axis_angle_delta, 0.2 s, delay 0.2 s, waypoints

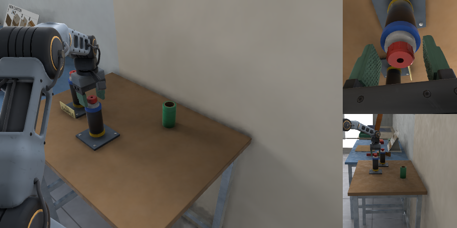R 550 298 172, 0 0 -100, -98 21 0, 60. Base. Camera -12 -326 662, 72 39 -57, 50 -87 3

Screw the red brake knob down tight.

position: 0.0 0.0 6.2; rotation: 0.16 -0.46 0.87 0.1
base: 0.0 0.0 0.0
